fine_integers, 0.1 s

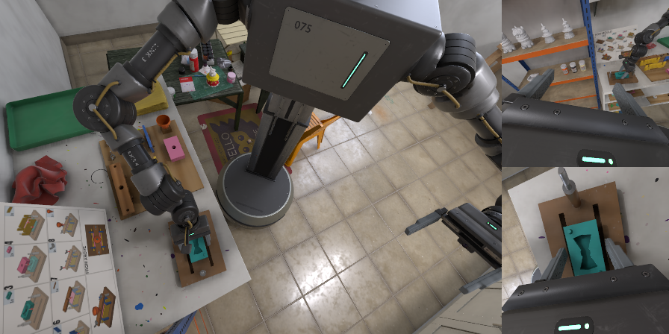R 560 -156 45, 32 25 -91, 61 -79 0, 72. L 464 329 452, 65 -71 -28, -75 -53 -39, 110. Camera 625 -62 862, -45 -1 -89, -30 94 14
55980,-15639,4489,-27912,-9494,-5883,7178,46369,32878,45196,18945,-13666,17113,11000

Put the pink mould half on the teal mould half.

55178,-16161,7519,-27903,-9496,-5866,7678,46348,32858,45208,18947,-13670,17113,11000
